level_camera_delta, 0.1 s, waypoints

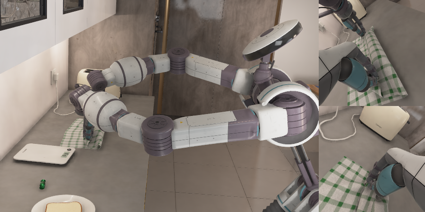R -285 682 2045, 0 100 0, 6 0 100, 0, tips 21 58 149, 32 68 154, 6 67 153. L -280 683 1765, 0 100 3, 7 3 -100, 0, tips 23 -50 152, 32 -66 155, 6 -61 152. Camera 726, 2 28 96, 100 -7 0

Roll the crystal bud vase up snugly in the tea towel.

R501504500499500499500t503515494i498484493m500495497 L501504500t502477491i497518492m501504498
